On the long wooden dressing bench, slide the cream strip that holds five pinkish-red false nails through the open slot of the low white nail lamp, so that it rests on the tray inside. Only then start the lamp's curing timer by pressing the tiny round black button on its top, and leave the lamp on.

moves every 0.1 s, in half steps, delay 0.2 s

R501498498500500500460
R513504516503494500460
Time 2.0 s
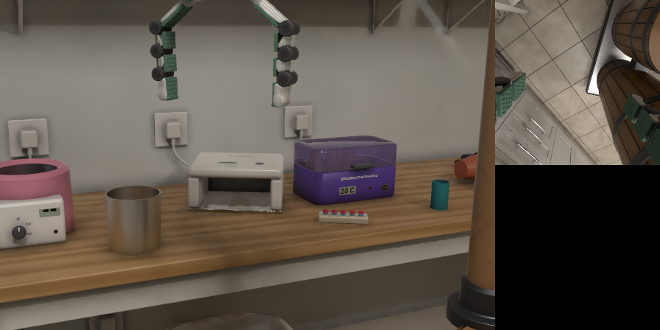C513 R495521407500600500592500461116

R526514543504484498460
R541522569508474497500
R549528584511468496460
R555530590513466498460
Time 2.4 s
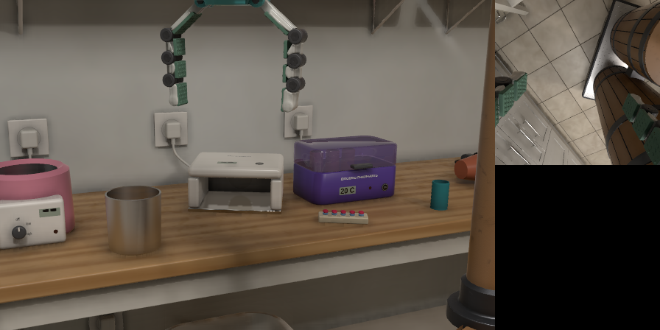C513 R500524415501600503596500471105

R555530592513466498468
R555530592514466499500
R554528594514466499500
R554528594514464499500
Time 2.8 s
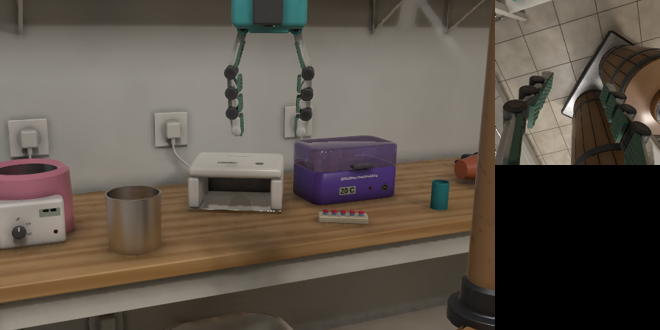C513 R511531435500599511600500496060

R554530594516464500500
R554530594514466502500
R555530592514466502500
R554530594513466503500
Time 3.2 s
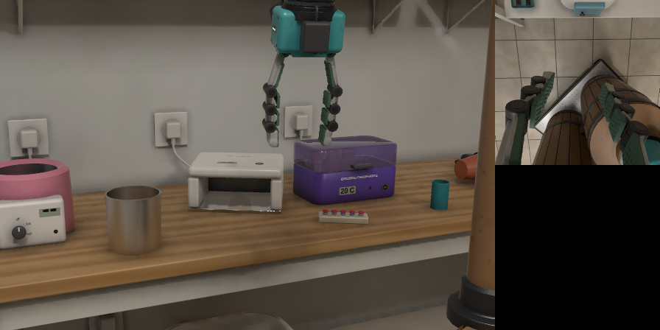C513 R523538455495598519598501522060

R552530593513466503500
R552530593513466503500
R552530593515466505500
R552532593513466506500
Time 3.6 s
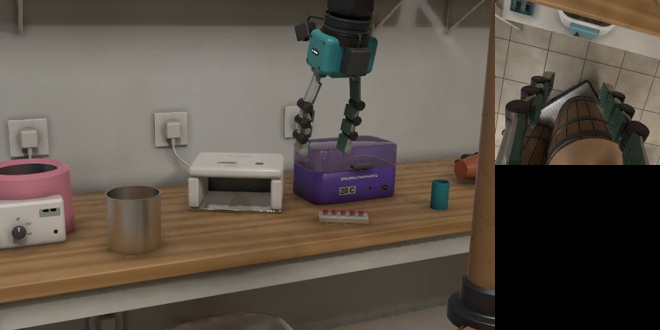C513 R534545475487596524589501546060

R552532593512466505500
R552532593510466506500
R552532593510464506500
R554532591510464506500
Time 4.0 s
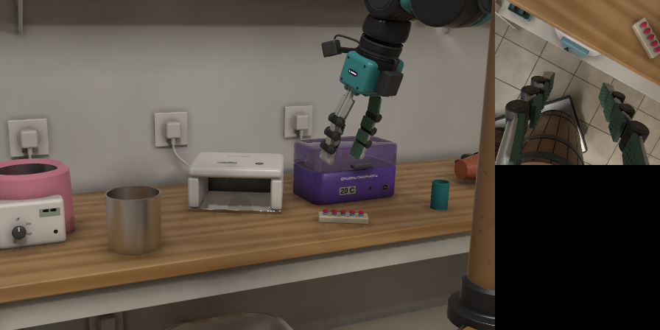C513 R545552495475593526574501567060

R552532593509466508500
R552532593508466509500
R552534590508464509500
R552534587508464509500
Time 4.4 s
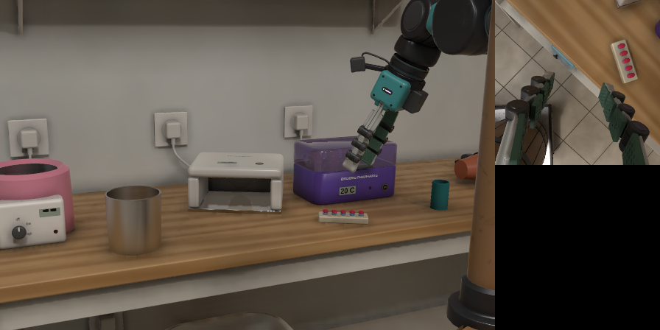C513 R556560514462590523554501584060

R550534586508464509500
R546534582505466510500
R542534573504466511500
R534528556503470508500
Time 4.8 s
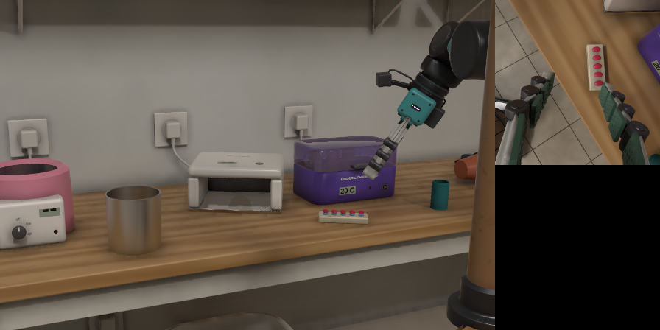C513 R567568533450585515530500596060

R524522537503476505500
R511514518502486504500
R505504507
hold
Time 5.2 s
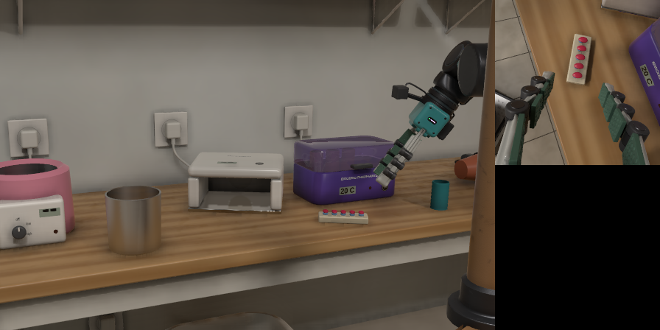C513 R572573542443582507512500599060

hold
hold
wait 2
R500494497
hold
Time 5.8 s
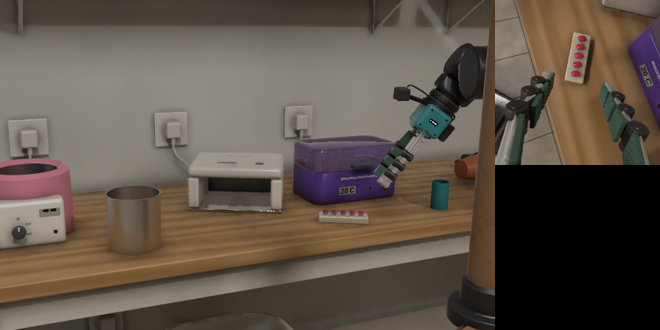C513 R572573542443582507512500599060

hold
R498500499
R493520499501498511500
R484542500502498523500
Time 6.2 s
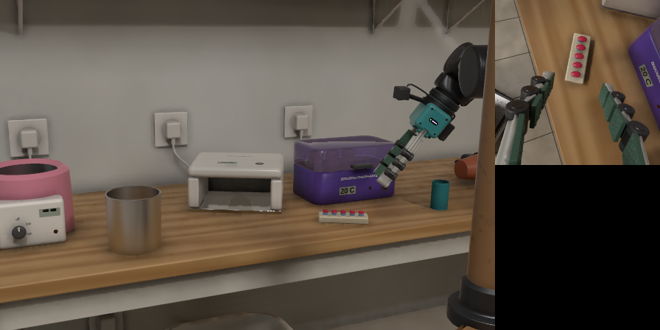C513 R572573542443582507512500599060

R477556502503500527500
R475560502503500527500
R477556502502500523500
R483546501501500514500
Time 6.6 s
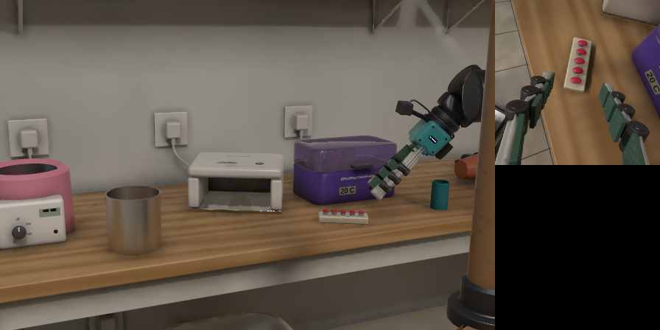C513 R568583542431572508511500599060

R490532499501500508500
R493520499
R497510497
hold
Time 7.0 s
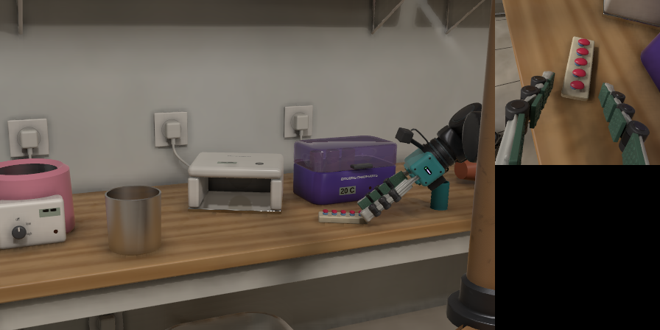C513 R565592543424564509512500599060

hold
R501496498500500500468
hold
hold
R500498500
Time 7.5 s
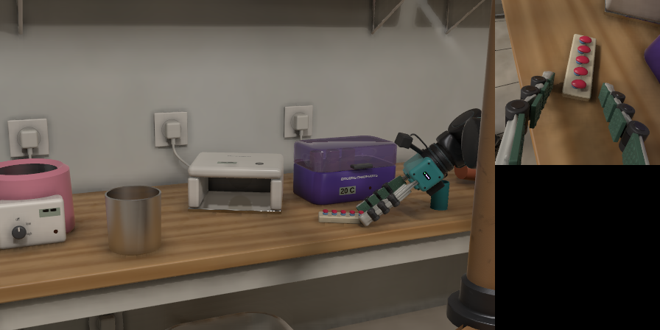C513 R564593543424564509512500599060

hold
hold
hold
hold
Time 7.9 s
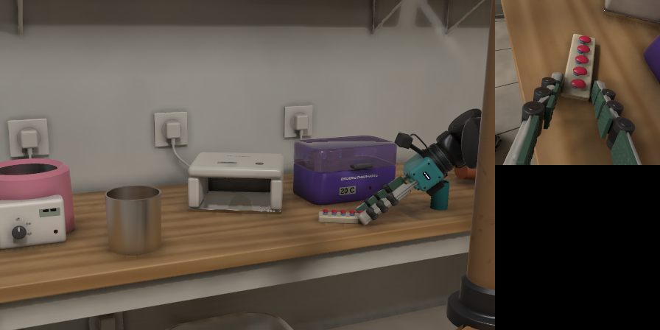C513 R564593543424564509512500599035

hold
R500496497500500500504
hold
hold
hold
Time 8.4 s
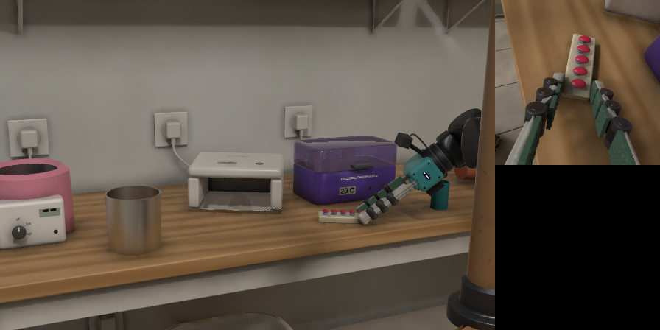C513 R564593543424564509512500599035

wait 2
R492482493500508500500
R481468489500516500500
R464462480503526500500
R453464475502532501500
R444466470502536501500
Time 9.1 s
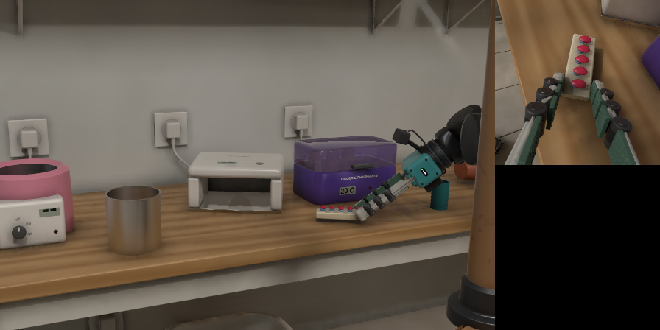C513 R562589542425565514519501598035

R442470469500538500500
R440474469502538501500
R440476469502538501500
R438478471500538500500
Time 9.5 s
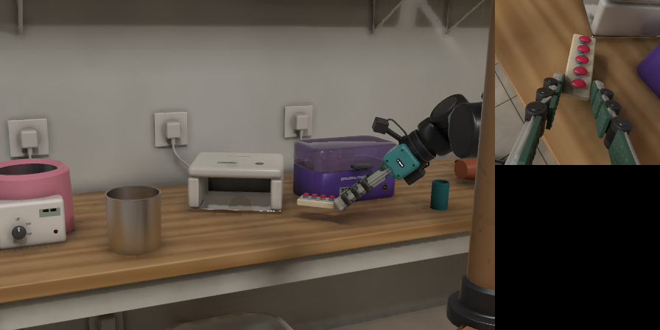C513 R550583536432565534545500590035

R438480471500538500500
R437484472502538501500
R437484472502538501500
R437486475502538501500
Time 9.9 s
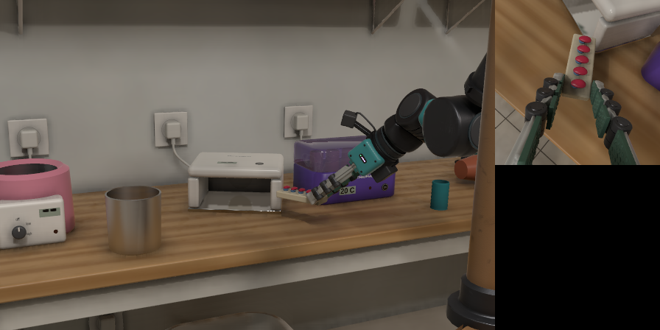C513 R537580530444565551568500573035

R435490478500538500500
R431496482499538502500
R431500488500538503500
R430508495502538501500
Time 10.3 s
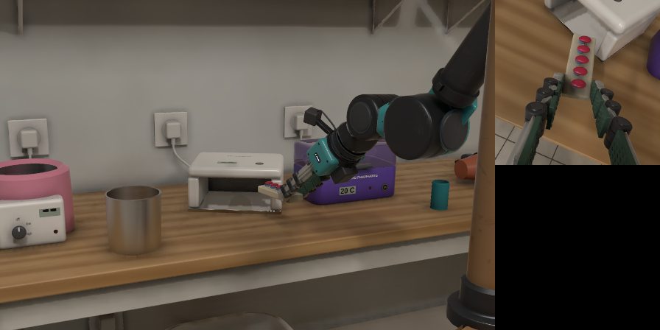C513 R522578525461565565586500552035

R428514501500538500500
R429518505500538500500
R435520508502538501500
R444522510502536501500
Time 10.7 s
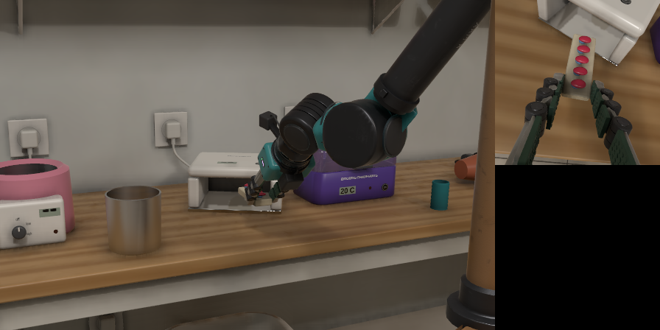C513 R507580525480565574597500526035

R455522509500534500500
R472518508500530500500
R485512505500524500500
R494504500499514502500
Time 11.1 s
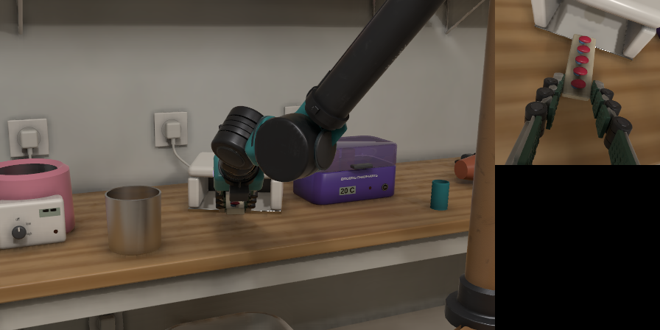C513 R496586527500564577600500500035

hold
hold
hold
hold
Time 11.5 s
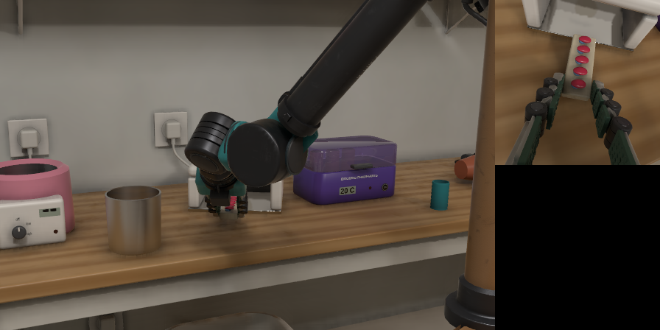C513 R494587528507565576600500491035

hold
R503498500
hold
R503498500
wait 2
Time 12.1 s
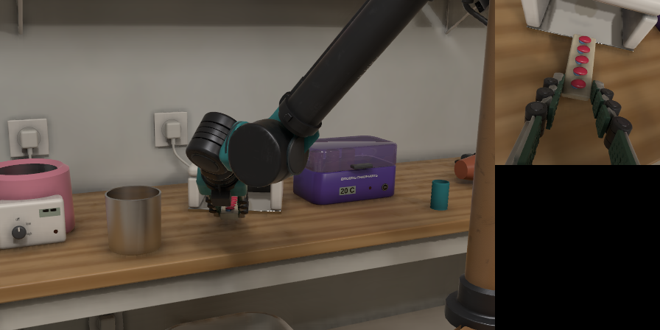C513 R495587528507565576600500491035

R501496498
R502498510
R502500528
R504504548501500498500
R504504559
R505504568
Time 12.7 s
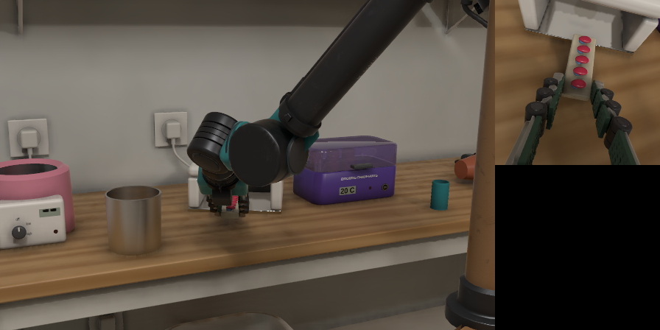C513 R495588532507565576600500491035

R505502571
R508502570
R509500563
R507500553
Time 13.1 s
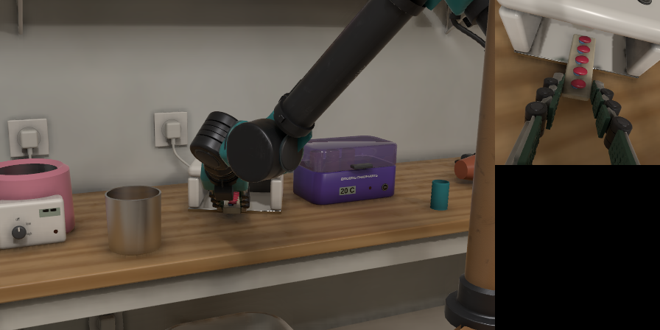C513 R496589547507564576600500491035

R505500544
R502500531
R503502521
R504502511
